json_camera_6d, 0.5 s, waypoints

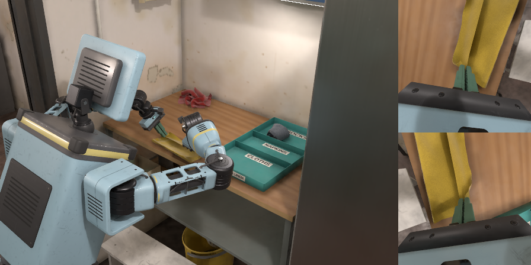R -13 69 1847, 5 52 85, 60 -70 39, 2. L -163 6 1962, 50 71 50, -60 70 -39, 3. Base. Camera 969, 0 -88 -47
{"right": {"position": [-0.013, 0.069, 1.847], "rotation": [-0.799, -0.492, 0.345, 0.599, -0.700, 0.389], "gripper": 0.002}, "left": {"position": [-0.163, 0.006, 1.962], "rotation": [0.628, 0.107, -0.771, -0.600, 0.698, -0.391], "gripper": 0.003}, "base": [0.000, 0.000, 0.000]}

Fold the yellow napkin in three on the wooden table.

{"right": {"position": [-0.009, 0.066, 1.849], "rotation": [-0.793, -0.495, 0.355, 0.608, -0.686, 0.401], "gripper": 0.016}, "left": {"position": [-0.160, 0.002, 1.965], "rotation": [0.638, 0.107, -0.763, -0.603, 0.686, -0.408], "gripper": 0.016}, "base": [0.000, 0.000, 0.000]}
